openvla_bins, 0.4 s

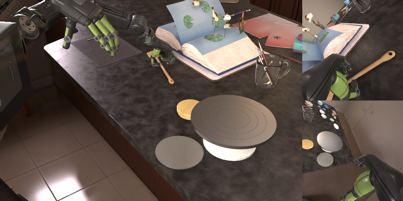R -142 -127 850, 1 82 57, 98 10 -16, 96, tips 15 -12 123, 21 106 124, 4 106 125, -13 107 122, -28 104 102. L 52 -149 1577, 0 82 57, -96 16 -23, 15, tips 17 -26 106, 17 -68 108, 6 -43 74, -10 -40 66, -22 -39 59. Camera 794, -1 -82 -57

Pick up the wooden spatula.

128 128 128 128 128 128 255 128 128 128 128 128 128 128 128 128 128 128 128 128 128 128 128 138 136 128 128 128 41 128 128 128 128 128 128 128 128 128 128 128 128 128 128 128
